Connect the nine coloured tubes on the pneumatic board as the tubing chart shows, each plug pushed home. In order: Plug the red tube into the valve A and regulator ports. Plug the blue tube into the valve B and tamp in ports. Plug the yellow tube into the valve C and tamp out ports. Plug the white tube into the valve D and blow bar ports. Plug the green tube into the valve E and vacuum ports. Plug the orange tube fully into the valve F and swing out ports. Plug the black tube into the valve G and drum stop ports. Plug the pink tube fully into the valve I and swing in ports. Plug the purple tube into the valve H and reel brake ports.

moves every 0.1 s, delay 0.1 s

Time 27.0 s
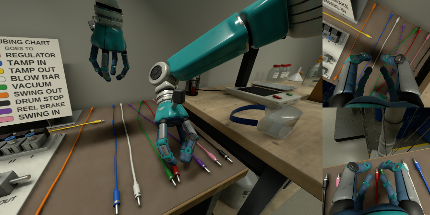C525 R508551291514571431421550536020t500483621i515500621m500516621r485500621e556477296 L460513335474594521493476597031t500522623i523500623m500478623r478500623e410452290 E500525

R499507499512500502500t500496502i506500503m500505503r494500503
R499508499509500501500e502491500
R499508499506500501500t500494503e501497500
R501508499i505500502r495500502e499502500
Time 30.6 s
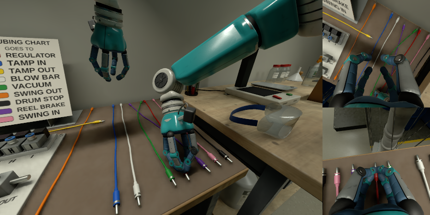C525 R512559292516576437418546535005t500494622i505500623m500513622r486500622e558478296 L460513335474594521493476597031t500522623i523500623m500478623r478500623e410452290 E500525

R500495499 L500499499
R500491496501500502500 L502502502501501501500
R501488492502499504500 L506507507503503502500
R501489487504498506500 L511514514506507504500
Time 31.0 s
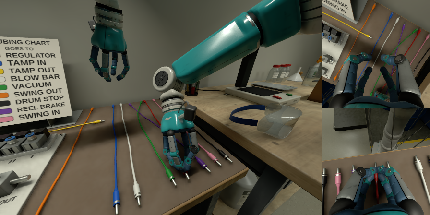C525 R512556291514577438417544535005t500494622i505500623m500513622r486500622e560475297 L460514336473594523494475597031t500522623i523500623m500478623r478500623e412453291 E500525

R502492482505498509500e521481501 L516521521508510506500
R502493478506498512500e524481501 L519526525510511507500
R503494476506498513500 L521527526511512507500
R503495475506497513500 L521529527511513508500
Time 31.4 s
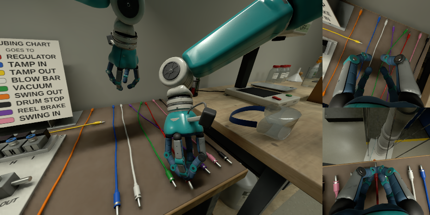C525 R513554283504583445411528535005t500494622i505500623m500513622r486500622e570468297 L467524347469587538511464593031t500522623i523500623m500478623r478500623e423460294 E500525

R502493476507497513500m499488494r514499493 L521527529512514508500
R502494475507497513500m499488494r514499493 L521529528512513507500
R502494475506497513500m499488494r514499493e519487496 L521528528512513507500
R502495476506497512500m499488493r514499492e515489496 L520528526511513507500e530526498
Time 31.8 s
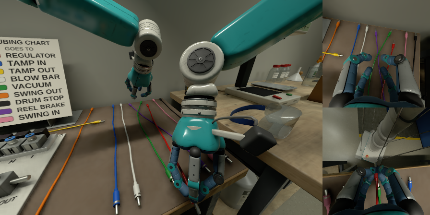C525 R514552273489588453406506533005t500494622i505500623m500513622r486500622e579462296 L476537360469576557533452581031t500522623i523500623m500478623r478500623e436471296 E500525

R502495479505498511500m499488493r513499492e513491497 L517527525510511507500e530526496
R502495484504499509500m499488493r513499492e509494497 L512522521508509505500
R501498489502499505500m499488494r513499493 L506518514505506503500
R500498494501499502500m499488494r513499493 L502510508
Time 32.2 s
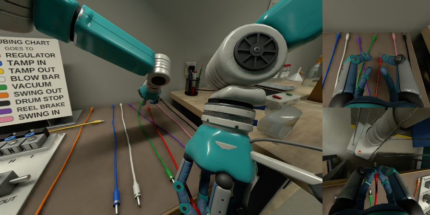C525 R514550265477588459405490530005t500494622i505500623m500513622r486500622e584459295 L483547370472565571549447569031t500522623i523500623m500478623r478500623e446481294 E500525

Rm499488494r513499493
Rm499488494r513499493
Rm499488494r513499493
Rm499488494r513499493
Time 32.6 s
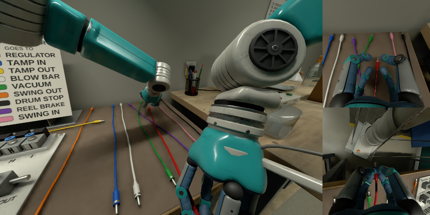C525 R514550264477588459405489530005t500494622i505500623m500513622r486500622e584459295 L483549372473564572550446567031t500522623i523500623m500478623r478500623e447482293 E500525

Rm499488494r513499493
Rm499488494r513499493
R499500499m499488494r513499493
Rm499488494r513499493
R500499500m499488494r513499493
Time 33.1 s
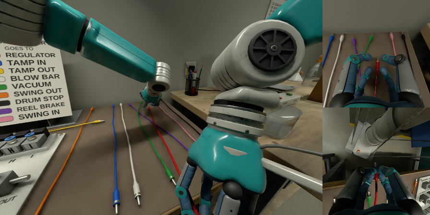C525 R514550264477588459405489530005t500494622i505500623m500513622r486500622e584459295 L483549372473564572550446567031t500522623i523500623m500478623r478500623e447482294 E500525

Rm499488494r513499493
Rm499488494r513499493
Rm499488494r513499493
Rm498488494r513498493 L500500501498501499500
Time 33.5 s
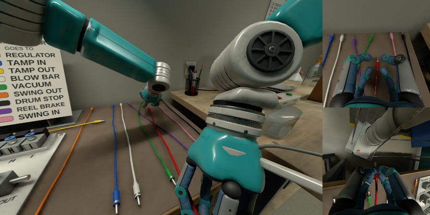C525 R514550265477588459405489530005t500494622i505500623m500513622r486500622e584459295 L483549372473564572550446567031t500522623i523500623m500478623r478500623e447482293 E500525

Rm498488494r513498493 L500503503494503498500
Rm498488494r513498493 L499505505490505497500
Rm498488494r513498493 L499507506488506496500
Rm498488494r513498493 L500509505490505497500
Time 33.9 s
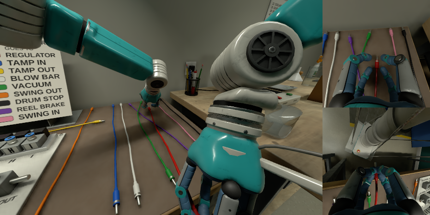C525 R514550265477588459405489530005t500494622i505500623m500513622r486500622e584459295 L483552374480574564552453571031t500522623i523500623m500478623r478500623e446484293 E500525

Rm498488494r513498493 L501511502494503498500
Rm498488494r513498493 L501511500497502499500
Rm498488494r513498493 L499509500
Rm498488494r513498493 L500506500
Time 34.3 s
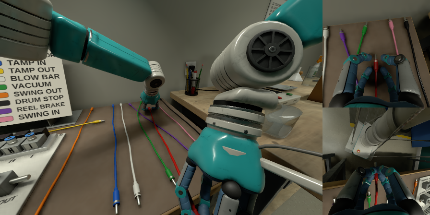C525 R514550265477588459405489530005t500494622i505500623m500513622r486500622e584459295 L483557375484578560554456572031t500522623i523500623m500478623r478500623e448488292 E500525

Rm498488494r513498493 L500502499
Rm498488494r513498493
Rm498488494r513498493 Lm500499501
Rm498488494r513498493 Lt500499500i499500500
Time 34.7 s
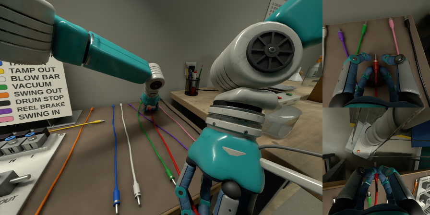C525 R514550265477588459405489530005t500494622i505500623m500513622r486500622e584459295 L483558375484578560554456572031t500522623i523500623m500478622r479500623e448488292 E500525

Rm498488494r513498493 Lt500495500i495500500m500503501r504500501
Rm498488494r513498493 Lm500504501
Rm498488494r513498493 Lt500495500i495500500m500504500r504500500
Rm498488494r513498493 Lt500495500i495500500m500505500r505500500
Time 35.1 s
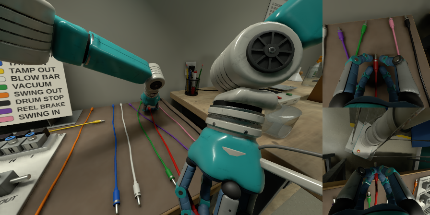C525 R514550265477588459405489530005t500494622i505500623m500513622r486500622e584459295 L483558375484578560554456572022t500518623i518500623m500482623r482500623e448488292 E500525

Rm498488494r513498493 Lt500495500i495500500m500505500r505500500
Rm498488494r513498493 Lt500495500i495500500r505500500
Rm498488494r513498493 Lt500495500i494500500m500499500r499500500
Rm498488494r513498493 Lt500495500i494500500
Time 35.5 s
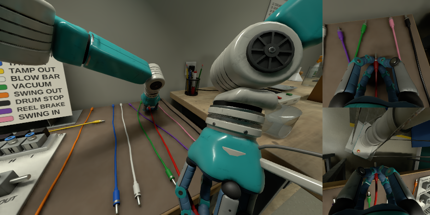C525 R514550265477588459405489530005t500494622i505500623m500513622r486500622e584459295 L483558375484578560554456572014t500512623i513500624m500484624r485500624e448489292 E500525

Rm498488494r513498493 Lt500495500i494500500
Rm498488494r513498493 Lt500495500i494500500
Rm498488494r513498493 Lt500495500i494500499
Rm497488494r513498493 Lt500498499i496500498m500502499r503500499
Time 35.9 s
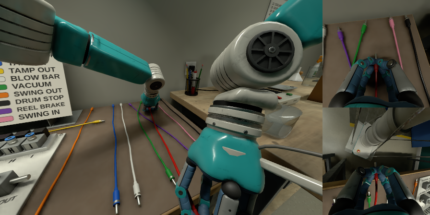C525 R514550265477588459405489530005t500494622i505500623m500513622r486500622e584459295 L483558375483578560554456572010t500507624i508500624m500484623r484500623e448489292 E500525

Rm497488494r513497493 Lt500493495i488500492m500511495r512500495
Rm497488494r513497493 Lt500487491i480500486m500519490r520500489
Rm497488494r513497493 Lt500485489i478500483m500522487r522500486
Rm497488494r513497493 Li478500484m500520488r521500487
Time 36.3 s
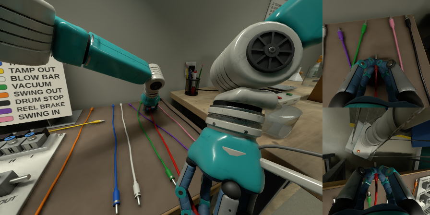C525 R514550265477588459405489530005t500494622i505500623m500513622r486500622e584459295 L483558375483578560554456572005t500504622i506500623m500486622r487500622e448489292 E500525

Rm497488494r513497493 Li479500485r520500488
Rm497488494r513497493 Lt500488492
Rm497488494r513497493
Rm497488494r513497493
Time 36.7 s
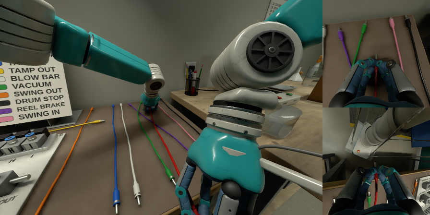C525 R514550265477588459405489530005t500494622i505500623m500513622r486500622e584459295 L483558375483578560554456572004t500504621i506500622m500487622r487500622e448489292 E500525

Rm497488494r513497493
Rm497488494r513497493
R500496499m497488494r513497493 L500493497
R500491499m497488494r513497493 L501485494
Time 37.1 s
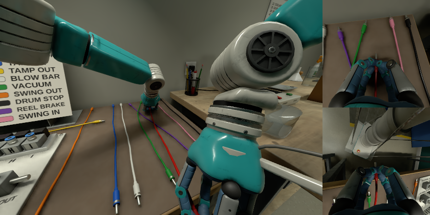C525 R514550265477588459405489530005t500494622i505500623m500513622r486500622e584459295 L483558374484578560554456572004t500504621i506500622m500487622r487500622e447488292 E500525

R500486500501500501500m500487493 L502476491499499499500
R501482501502500501500 L503469488498498498500t500491494i482500488m500516491r516500491
R502483503503499500500 L502469489496496495500t500493496i485500491m500513493r513500493
R502486506505498501500 L500474493494493493500
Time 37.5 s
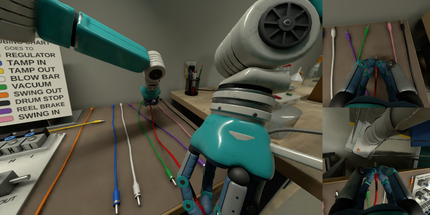C525 R514544266477589461405488529005t500494622i505500623m500513622r486500622e586454293 L484547370485581557550456575004t500504621i506500622m500486622r487500622e441479295 E500525

R502489508506498502500 L499481496492491491500
R502492509507498502500 L499485498490490489500t500492495i485500490
R503493510508497502500 L499487499490490488500
R503494510508497502500 L498488500490490488500
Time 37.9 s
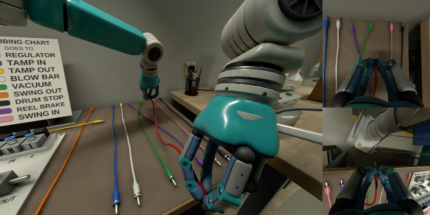C525 R515540270475592470405482524005t500494622i505500623m500513622r486500622e588450292 L484540369491589544532461586005t500504622i506500623m500486622r487500622e439476295 E500525

R503494510508498502500e500485495 L497489499490489488500
R503493510508498501500e500485495 L498488499490489488500
R503493510508497501500 L497488499490489488500
R503494510508497502500 L498489499490490488500
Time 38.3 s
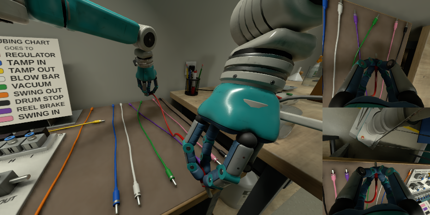C525 R517538275474594480404477518005t500494622i505500623m500513622r486500622e589444289 L483536369502596529510471595005t500504622i506500622m500486622r487500622e440476295 E500525

R503494510508497502500 L498489499490490489500
R503493511508498502500 L498488498490489489500
R504493513509498502500 L497487493491488489500
R504493515509497502500t500505497i491500495m500493497r507500497 L496487487492488489500e473493503
